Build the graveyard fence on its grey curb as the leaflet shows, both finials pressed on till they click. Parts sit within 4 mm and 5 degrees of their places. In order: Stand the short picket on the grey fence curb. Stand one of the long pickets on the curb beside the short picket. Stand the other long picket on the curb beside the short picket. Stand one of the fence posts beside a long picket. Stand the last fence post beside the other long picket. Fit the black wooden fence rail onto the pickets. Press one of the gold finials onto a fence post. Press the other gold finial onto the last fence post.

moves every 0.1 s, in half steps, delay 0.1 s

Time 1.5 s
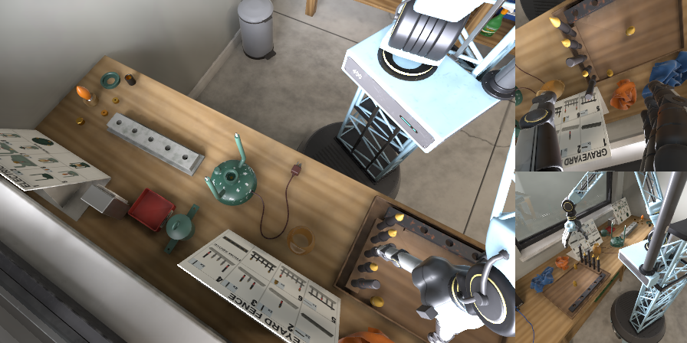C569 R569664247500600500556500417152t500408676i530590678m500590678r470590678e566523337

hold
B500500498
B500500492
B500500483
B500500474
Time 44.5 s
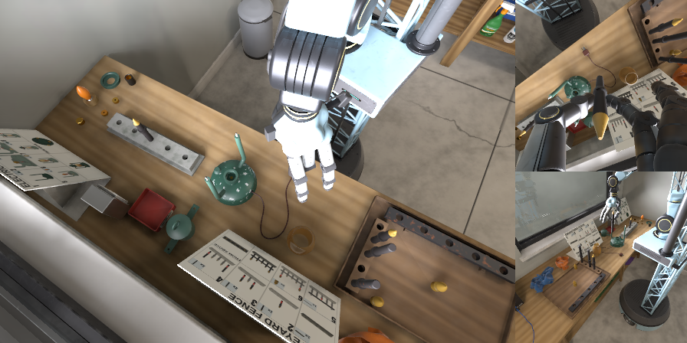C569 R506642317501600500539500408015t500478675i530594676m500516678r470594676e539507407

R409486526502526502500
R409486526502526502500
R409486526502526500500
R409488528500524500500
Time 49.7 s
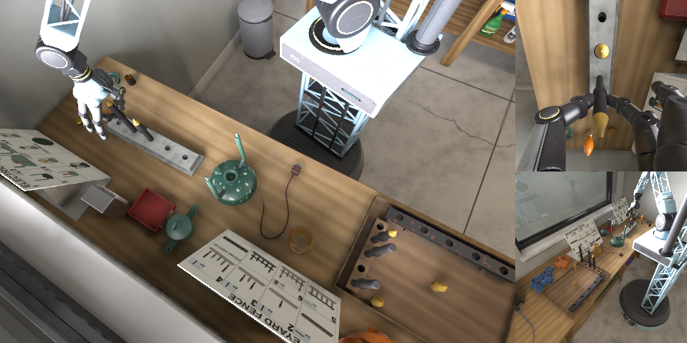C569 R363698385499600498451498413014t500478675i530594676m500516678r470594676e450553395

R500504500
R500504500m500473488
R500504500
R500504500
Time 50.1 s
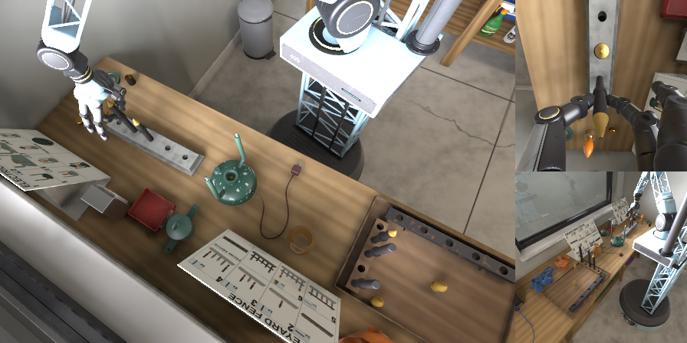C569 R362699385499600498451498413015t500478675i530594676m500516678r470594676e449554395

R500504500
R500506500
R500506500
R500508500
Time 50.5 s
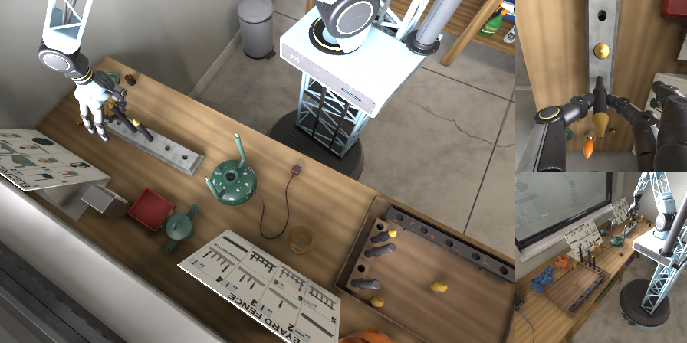C569 R362701385499600498451498413014t500478675i530594676m500516678r470594676e449554395

R500508500
R500510500
R500510500
R502508500
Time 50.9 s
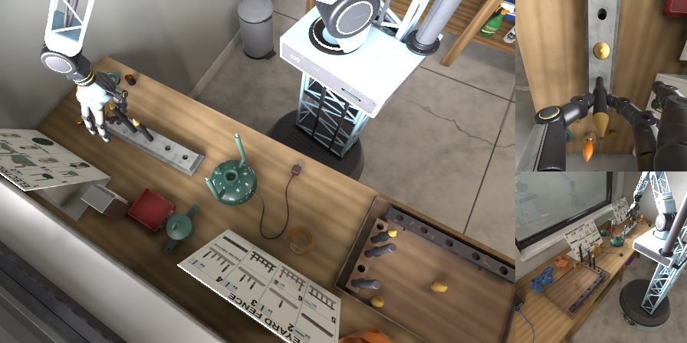C569 R362703385499600498451498413014t500478675i530594676m500516678r470594676e448555395

R500508502
R500508502
R500510502
R502508500
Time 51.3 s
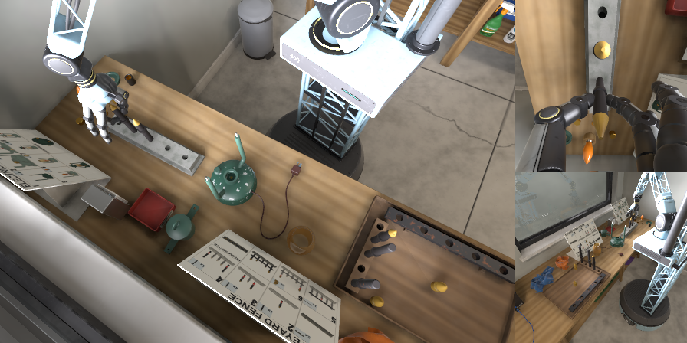C569 R362705385499600498451498413014t500478675i530594676m500516678r470594676e447556395

R502504500
R500502500
R500504500
R500504500
R500506500
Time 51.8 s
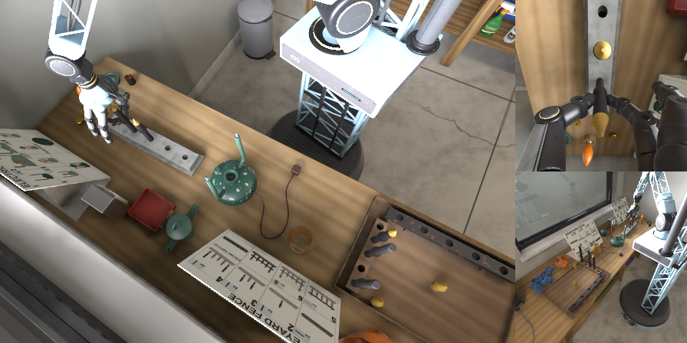C569 R362706385499600498451498413014t500478675i530594676m500516678r470594676e447557395

R500500500
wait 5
Rt500509497m500486495
Rt500501500m500499500
Rt500499500m500501500
hold
Rt500499499m500500499
Rt500499500i500502499m500501500r500502499
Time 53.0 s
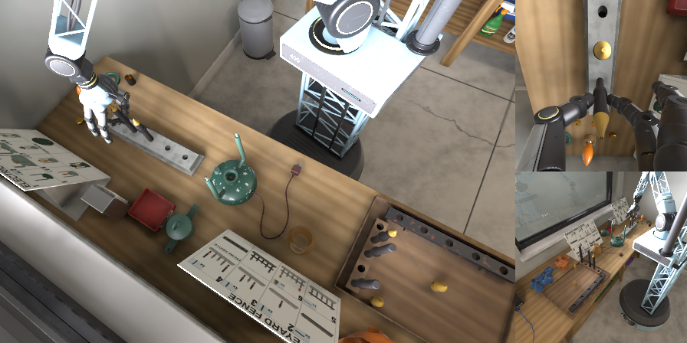C569 R362706385499600498451498413019t500476675i530594676m500518678r470594676e447557395

Rt500495500i500506498m500505500r500506497
Rt500489500i500518491m500512499r500517491
Rt500486500i500518490m500514499r500520488
Ri500516490m500512500r500519488
Rt500495501i500515489m500506501r500513490
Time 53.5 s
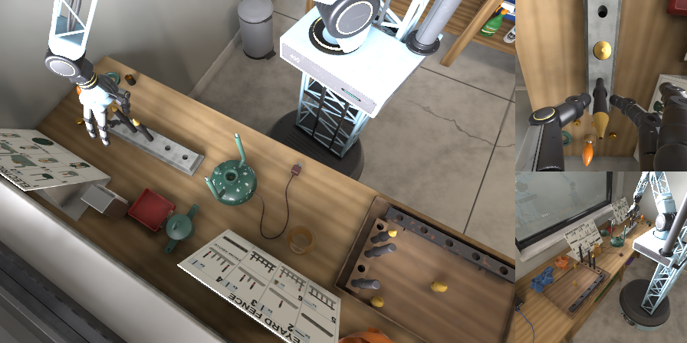C569 R362706385499600498451498413036t500468675i530608669m500527678r470608669e447557395

Rt500499501i500511491r500509493
R500494500t500502500i500508494r500506495
R500482500t500502500r500504497
R500468500
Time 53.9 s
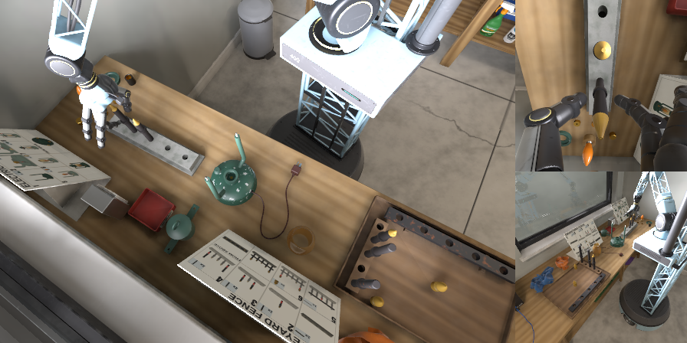C569 R362705385499600498451498413047t500463676i530622659m500533678r470622659e447557395

R502456500r500501499
R502448500
R500438498
R500438498
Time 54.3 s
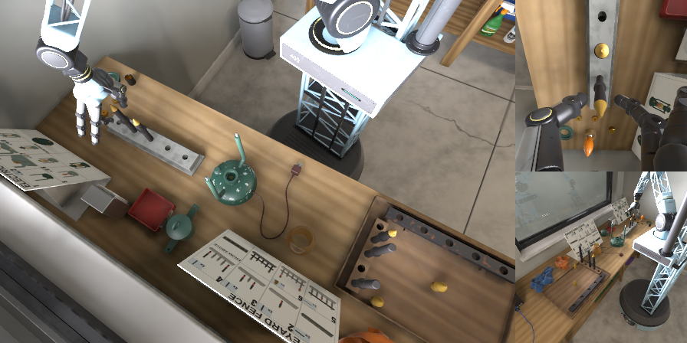C569 R362697385499600498451498413046t500464676i530624657m500533678r470624657e450552396

R498442500
R500452500
R498462500
R500476498
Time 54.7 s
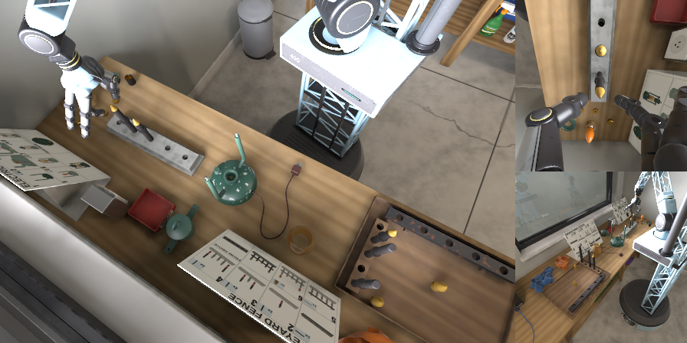C569 R362685385499600498451498413046t500464676i530624657m500533678r470624657e455546397

hold
hold
R500500500
hold
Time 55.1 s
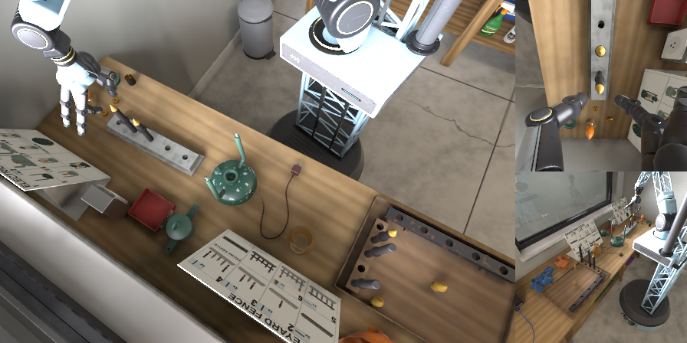C569 R362682385499600498451498413046t500464676i530624657m500533678r470624657e456545397

R506492497
R517482492502498500500
R532468485502496500500
R544458478502494498500
R555450475502492498500
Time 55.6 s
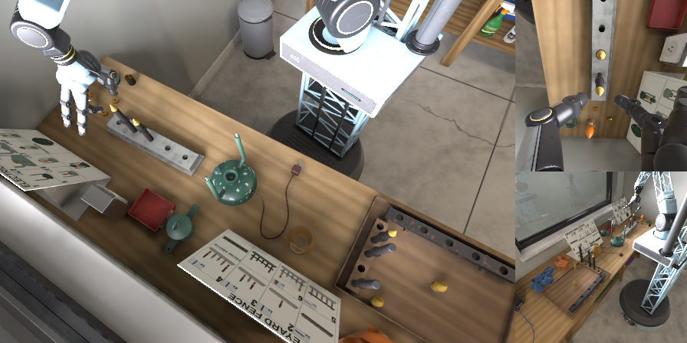C569 R366679383499600499452499412046t500464676i530624657m500533678r470624657e460542396

R565450470502492498500
R574456463500492498500
R578466459500490498500
R580476461500488498500
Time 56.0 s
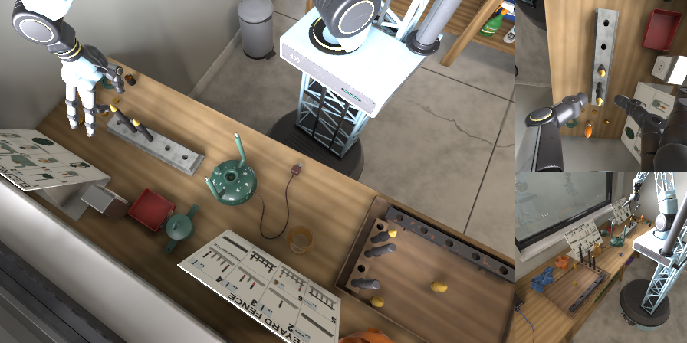C569 R378669377500600500457500410046t500464676i530624657m500533678r470624657e472533395

R582480463502488498500
R584482464500488498500
R586484462500486500500
R586484464500486500500
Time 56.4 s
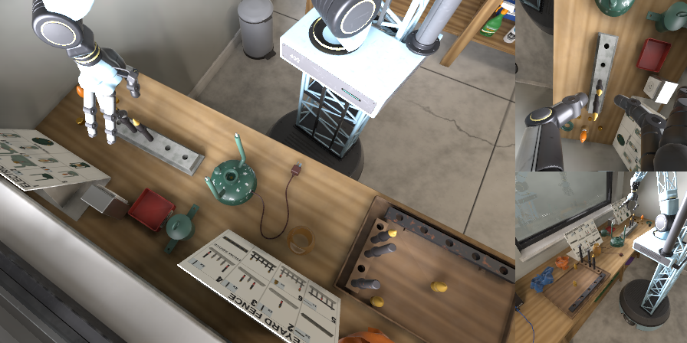C569 R395664369500600500465500406046t500464676i530624657m500533678r470624657e484525394

R586484464500486498500
R586486462500488498500
R586490460500488498500
R590490458500488498500
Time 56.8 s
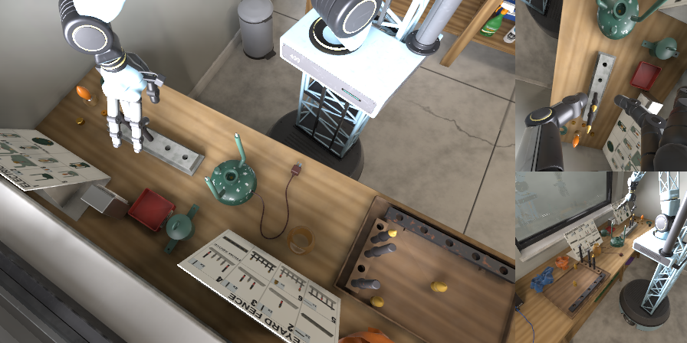C569 R413661361499600500474500403046t500464676i530624657m500533678r470624657e496519395

R590490458500486498500
R590492460500486498500
R592492462500488498500
R592494464500488498500
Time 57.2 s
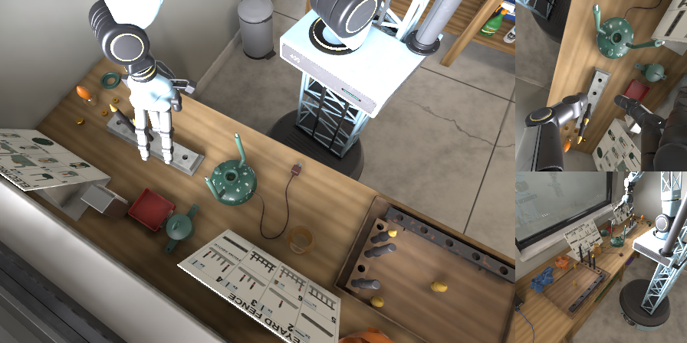C569 R432659352500600500484500401046t500464676i530624657m500533678r470624657e508514396

R590494464500486498500
R588498462500486498500
R586500460500486500500
R586500460500484500500
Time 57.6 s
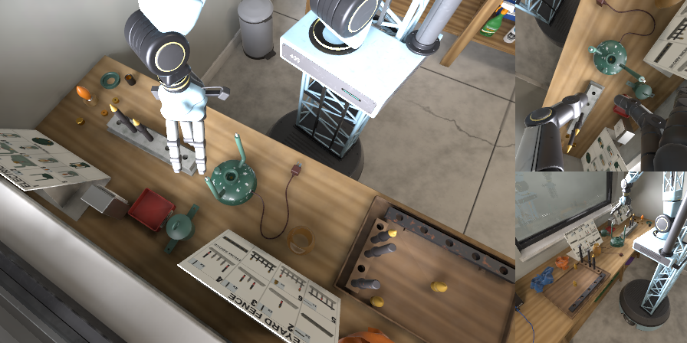C569 R451658344500600501493501400046t500464676i530624657m500533678r470624657e517511398

R586498460498480498500
R588498458498476498500
R590498458500474498500
R592500458500472498500
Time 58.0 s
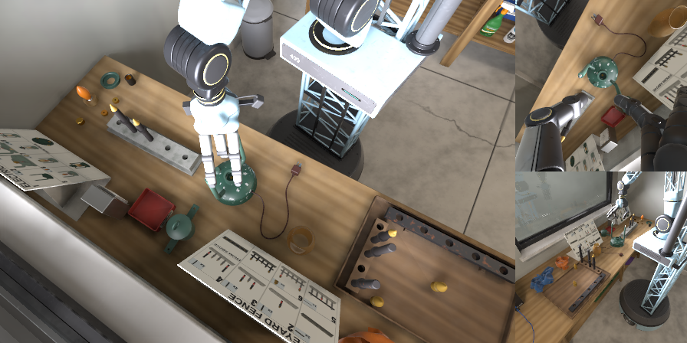C569 R469658335499600500508500400046t500464676i530624657m500533678r470624657e524510399

R590500458500472498500
R588500458500474498500
R590500458498474498500
R590502458498474498500
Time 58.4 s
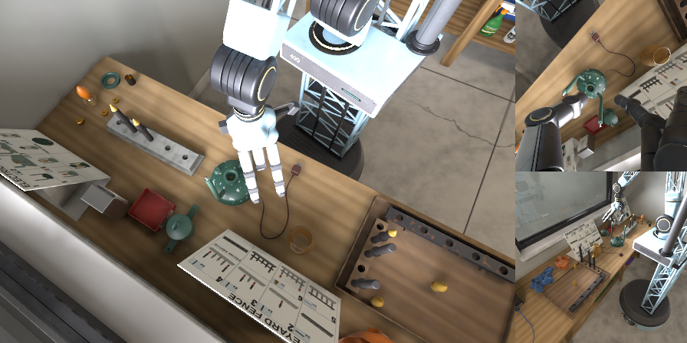C569 R488658326499600501527501404046t500464676i530624657m500533678r470624657e529509399

R590502460500474498500
R588504460500474498500
R586502458498474500500
R586500460498474500500
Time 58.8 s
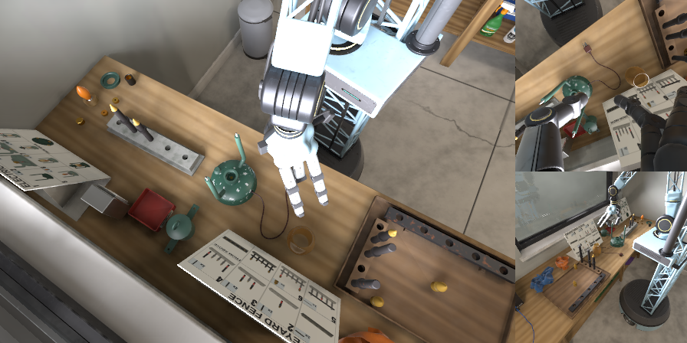C569 R507658317500600501545501411046t500464676i530624657m500533678r470624657e532509396

R586500460500472498500
R586502460500474498500
R588502460498476498500
R592502458498478498500
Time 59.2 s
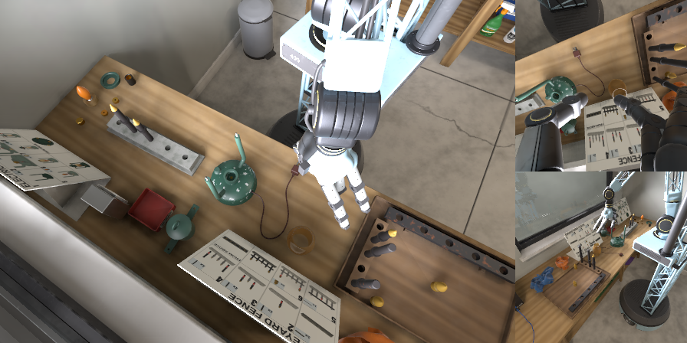C569 R525659308499600501561501421046t500464676i530624657m500533678r470624657e533510391

R595504455500482498500
R597512451500484498500
R599518451498484498500
R599522453498484500500
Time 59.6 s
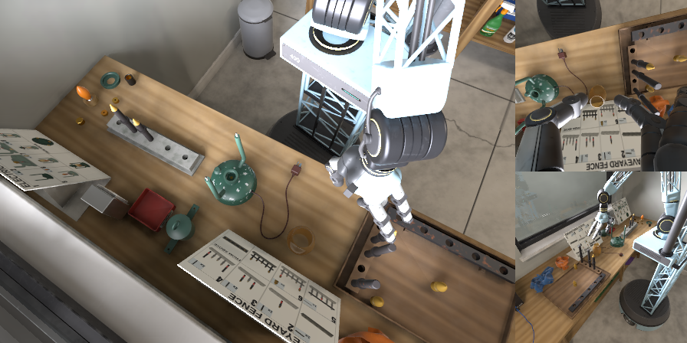C569 R544660298499600501572501430046t500464676i530624657m500533678r470624657e534513382

R595526455498484500500
R586530456500484498500
R578534461500484498500
R563538468498484498500
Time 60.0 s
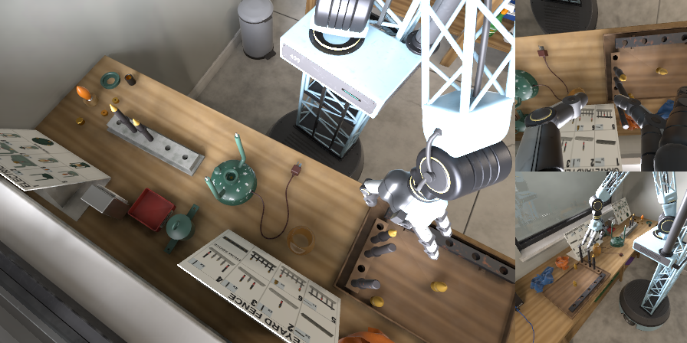C569 R564665288499600501580501439046t500464676i530624657m500533678r470624657e536518368

R549544474498486498500
R534558483498488500500
R523580488
R517596492498496500500
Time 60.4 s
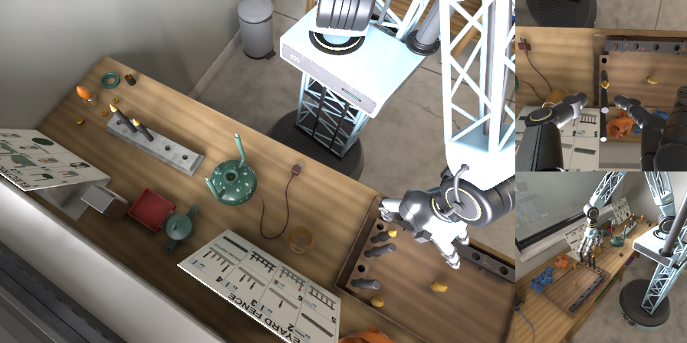C569 R575675282499600501585501448046t500464676i530624657m500533678r470624657e538524355

R507598495
R500590498
R496582500
R496568500
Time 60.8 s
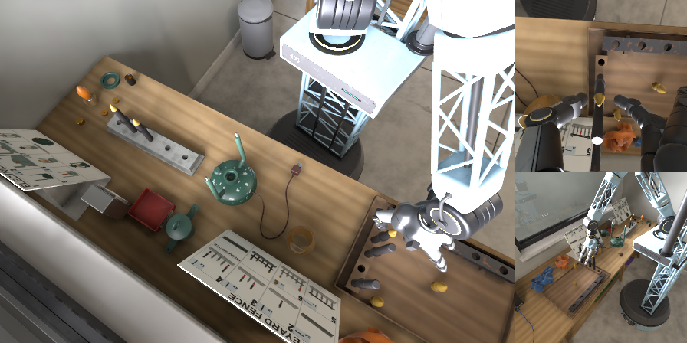C569 R577695281499600501586501449046t500464676i530624657m500533678r470624657e541534341

R498552502
R496532502
R498514502
hold
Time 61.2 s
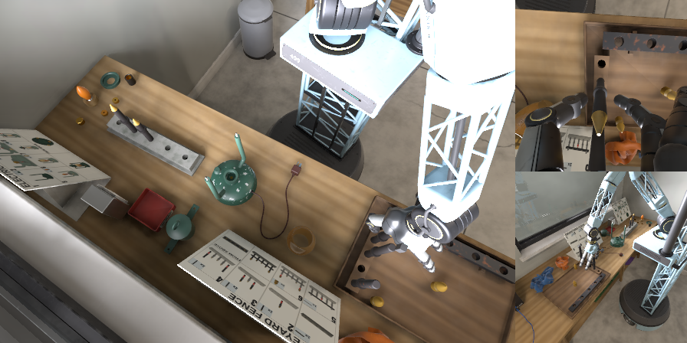C569 R577706281499600501586501449046t500464676i530624657m500533678r470624657e543540333

hold
hold
hold
R500500500t500503500m500496500
R502502498t500505500m500494500
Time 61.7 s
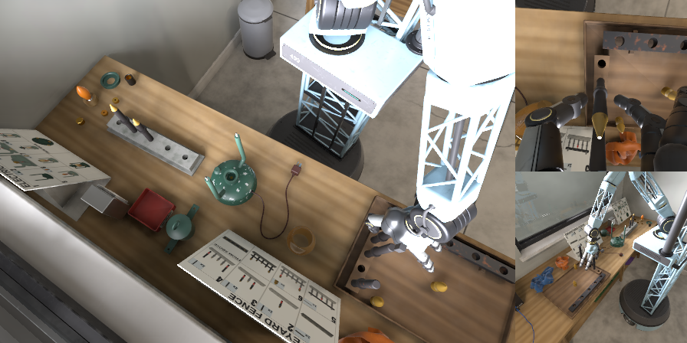C569 R577707281499600500586501449046t500464676i530624657m500533678r470624657e543540333

Rt500505500
Rt500505500m500494500
Rt500505500m500494500
Rt500505500m500494500
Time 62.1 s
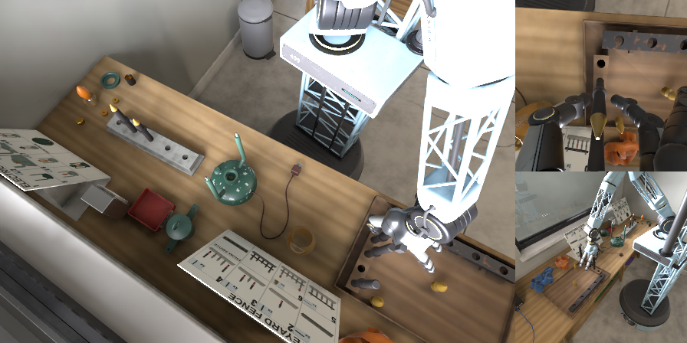C569 R577707280499600500586501449034t500470676i530624657m500527678r470624657e544540333

Rt500505500m500494500
Rt500505500m500494500
Rt500505500m500494500
Rt500505500m500494500
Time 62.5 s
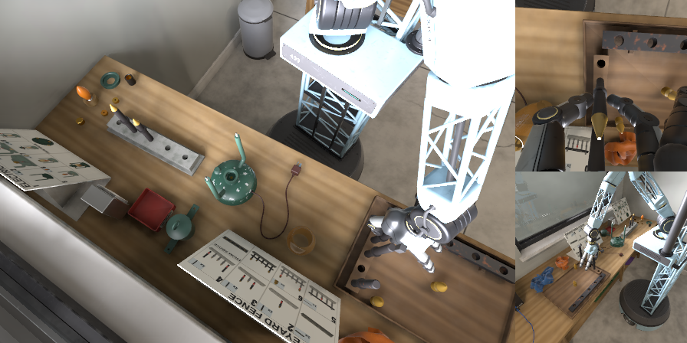C569 R577707280499600500586501449021t500475676i530624657m500520678r470624657e544540333

Rt500501500m500498499
Rt500506498i500498502m500488495r500498502
Rt500513495i500494505m500478490r500494505
Rt500519492i500493506m500471486r500493506
Ri500492506r500492506
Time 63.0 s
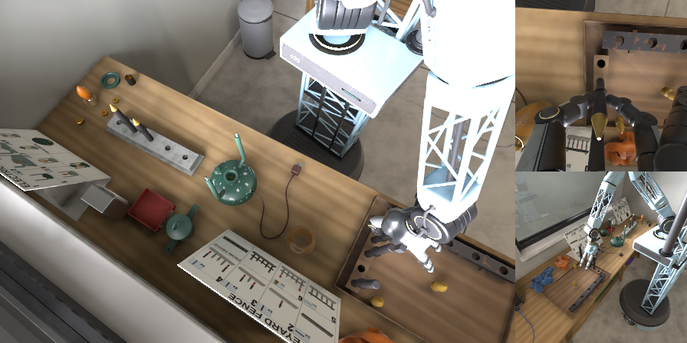C569 R577707280499600500586501449016t500477676i530623659m500517678r470622659e544540333

Rt500519493i500492506r500492506
Ri500492506r500492506
Ri500492505r500492505
R500498502t500518493i500492505r500492505
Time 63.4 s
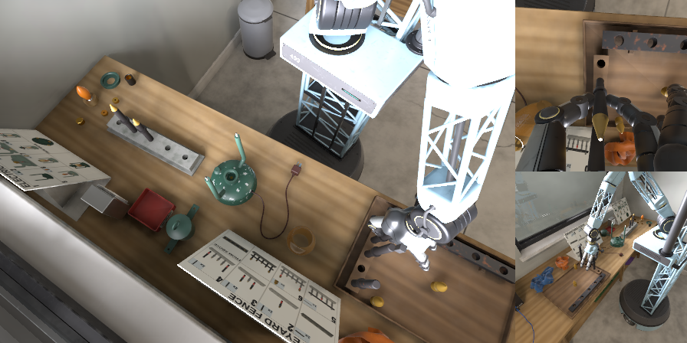C569 R577707280499600500586501449015t500478675i530613666m500516678r470613666e544540333

R500494502i500492505r500492505
R500490502i500492505r500492505
R500482500i500493504r500492504
R500472500i500496502r500492504
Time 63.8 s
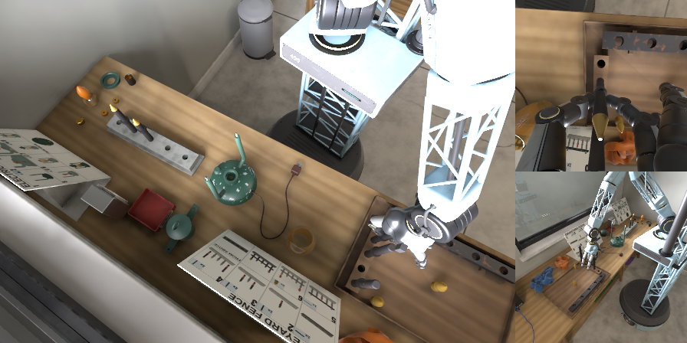C569 R577706281499600500586501449015t500478675i530604672m500516678r470604672e543540334

R500450502
R500432502i500498501r500496502
R496418502500502500500
R494412503500504498500
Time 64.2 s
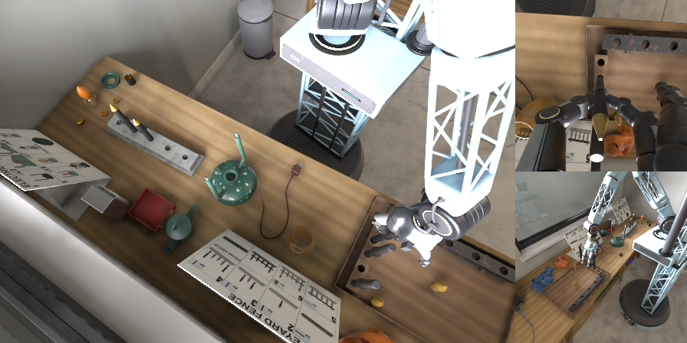C569 R577697281499600500586500449015t500478675i530599675m500516678r470596676e541534340

R479410510502506498500
R462412517502508500500
R448418523502510500500
R441422531502510500500
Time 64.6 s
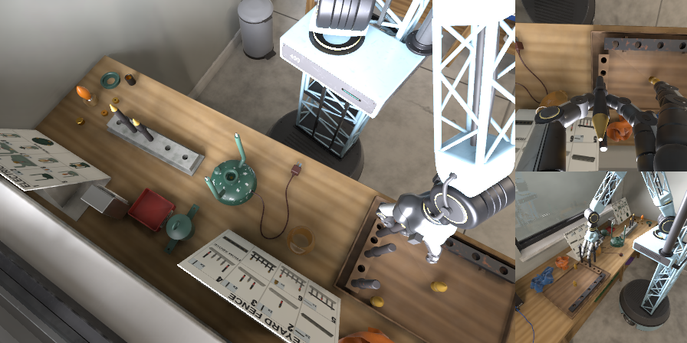C569 R573678283500600500584500446015t500478675i530598675m500516678r470595676e537525354

R437432530502512500500
R435442528502514500500
R431450528502518500500
R429454530500522500500
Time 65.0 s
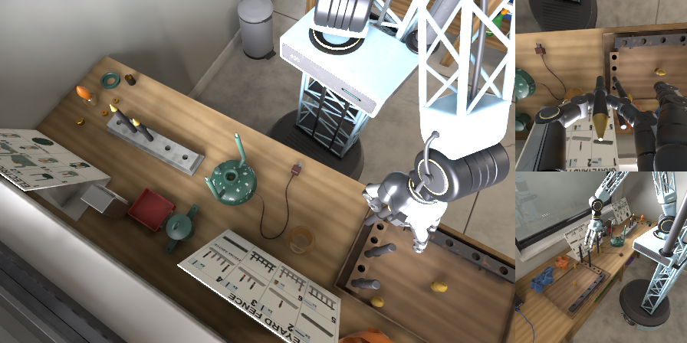C569 R560664289500600500579500439015t500478675i530598675m500516678r470595676e534517371

R422456535502522500500
R418458537502522500500
R412462536502524500500
R410464538502524502500
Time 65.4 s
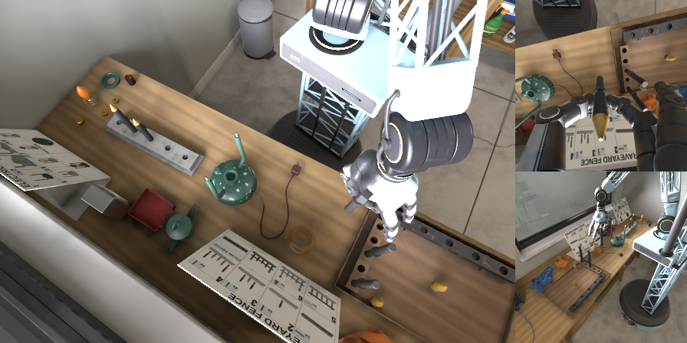C569 R545654296501600500569500427015t500478675i530598675m500516678r470595676e534512385

R408464536500522502500
R408468536500522502500
R406470537502522500500
R406472537502522500500
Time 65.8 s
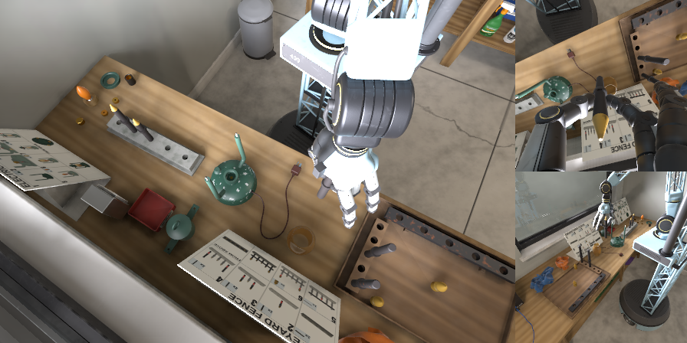C569 R526647304500600499556499417015t500478675i530598675m500516678r470595676e536509397

R408476536502522500500
R410482538502524502500
R410486538502524502500
R410490538502524502500
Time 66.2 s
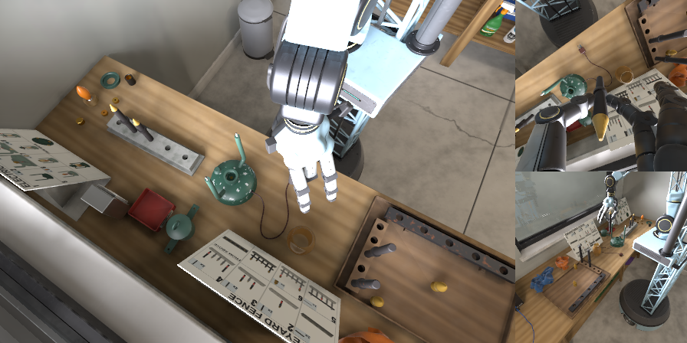C569 R507642312501600500541500409015t500478675i530598675m500516678r470595676e537508403

R410490536500526502500
R410488534500526502500
R410486536502524500500
R412486538502524500500
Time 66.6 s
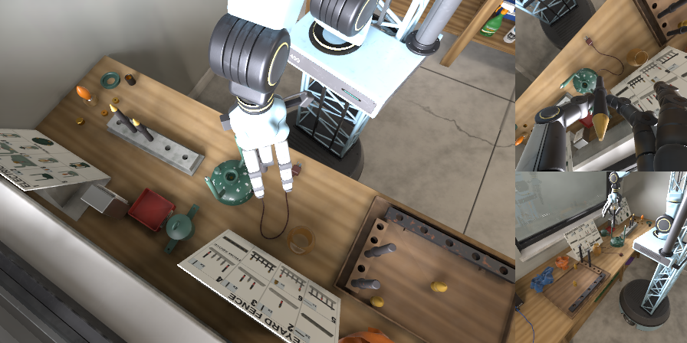C569 R488640320500600500524500403015t500478675i530598675m500516678r470595676e535508405

R410490538500526502500
R412494540500526502500
R412496540502526502500
R410496540502524502500
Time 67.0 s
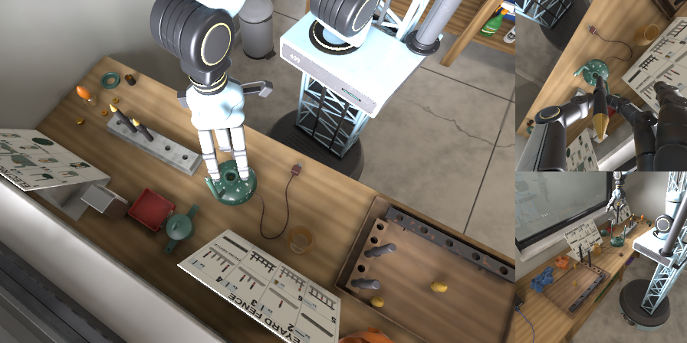C569 R469638328501600500506500400015t500478675i530598675m500516678r470595676e532508405

R414500542500524500500
R416504542500522500500
R414512542502522502500
R414518540502522502500
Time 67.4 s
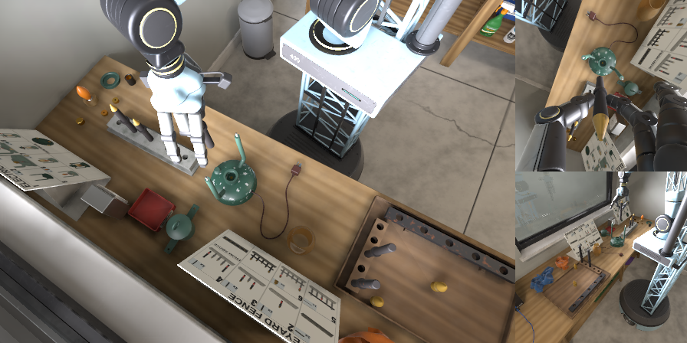C569 R451638337501600500488500401015t500478675i530598675m500516678r470595676e525509403

R418526541500522502500
R418530543500522502500
R420534543500520502500
R418536545500520502500
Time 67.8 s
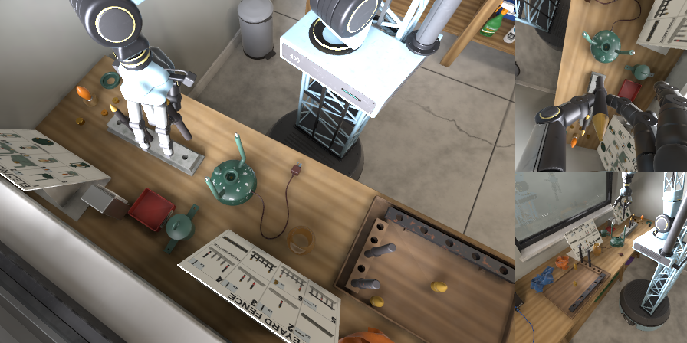C569 R434643346501600500472501404015t500478675i530598675m500516678r470595676e515512399

R422540543500518500500
R422544543500516500500
R424550539500512502500
R426554537502510502500
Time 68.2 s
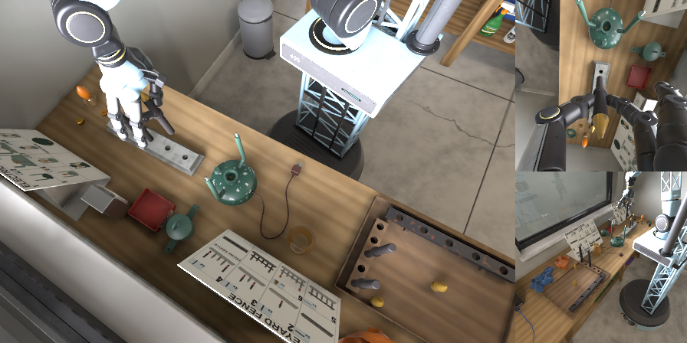C569 R417651355501600500460501408015t500478675i530598675m500516678r470595676e502516396

R432562536502510502500
R439570528500510502500
R454580522498508502500
R464584515498506504500
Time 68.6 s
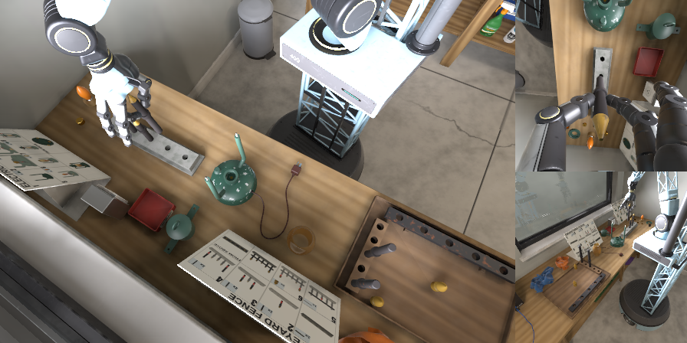C569 R403664363501600501453501412015t500478675i530598675m500516678r470595676e488523392

R477588510498502504500
R485590507498500504500e450538481
R494586503
R500576500
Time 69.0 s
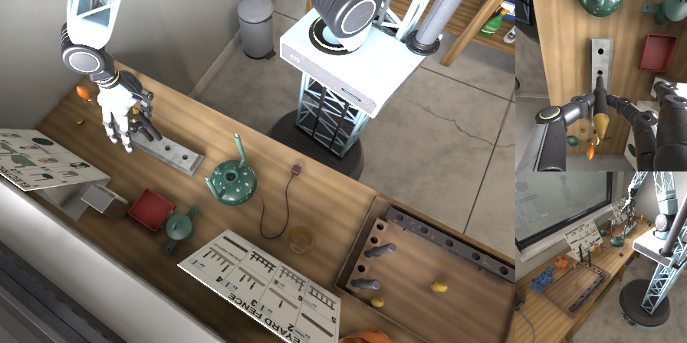C569 R397682366500600499451499413015t500478675i530598675m500516678r470595676e475531389

R502558498
R502542498
R502524498
hold
